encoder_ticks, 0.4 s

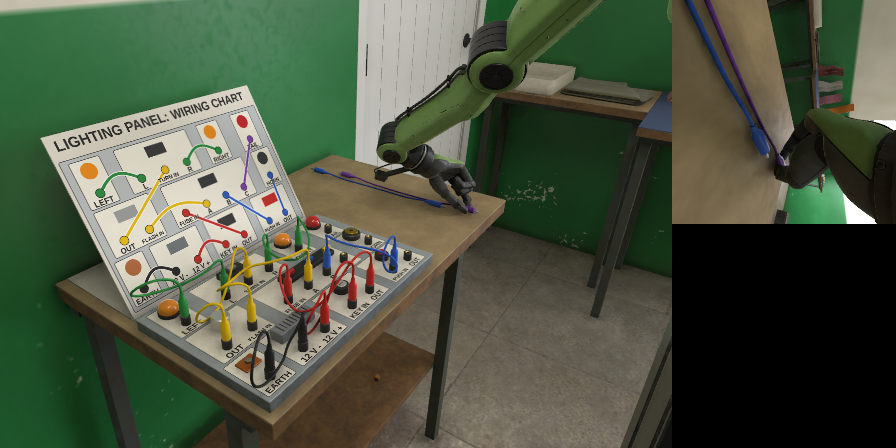R joints 23 32 17 -94 84, 183 -503 832, -57 44 -70, -62 -79 1, 1, tips 15 35 123, 16 59 124, 6 44 68, -10 41 60. Torso joints 887. Camera 473 528 1332, 0 -88 -47, -100 0 1
2304,2415,2243,983,3008,1,15,35,123,16,59,124,6,44,68,-10,41,60,887

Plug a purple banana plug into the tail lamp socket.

2303,2414,2245,982,3009,0,18,58,113,20,35,114,6,44,65,-10,42,57,887
